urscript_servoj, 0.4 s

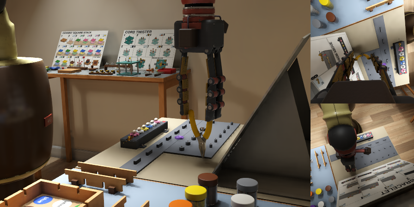R joints 27 36 27 67 0 50 99, 656 -312 118, 0 0 -100, -82 58 0, 59. Torso joints 255. Camera 636 -1063 287, -9 97 -21, 100 9 -2
servoj([0.4638, 0.6261, 0.4724, 1.1662, 0.0007, 0.8720, 1.7238])
rq_move(142)
set_torso([0.255])

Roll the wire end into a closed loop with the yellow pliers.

servoj([0.4544, 0.6284, 0.4710, 1.1636, 0.0003, 0.8735, 1.7334])
rq_move(143)
